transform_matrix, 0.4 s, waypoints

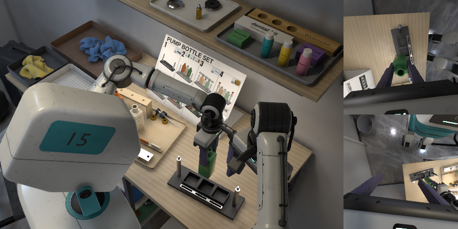R 396 -194 470, 0 0 -100, 0 100 0, 128. L 506 92 185, 0 0 -100, -94 -35 0, 45. Base. Camera 16 -464 1226, 35 57 -74, 84 -54 -1
right matrix: -1.000 0.002 0.000 0.396 0.002 1.000 -0.001 -0.194 0.000 -0.001 -1.000 0.470; gripper: 0.128
left matrix: 0.353 -0.936 -0.004 0.506 -0.936 -0.353 0.002 0.092 -0.003 0.003 -1.000 0.185; gripper: 0.045
base: 0.000 0.000 0.000

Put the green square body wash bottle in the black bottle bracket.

right matrix: -1.000 0.002 0.000 0.396 0.002 1.000 0.001 -0.195 0.000 0.001 -1.000 0.470
left matrix: 0.415 -0.910 0.005 0.513 -0.910 -0.415 0.000 0.016 0.003 -0.004 -1.000 0.194; gripper: 0.036
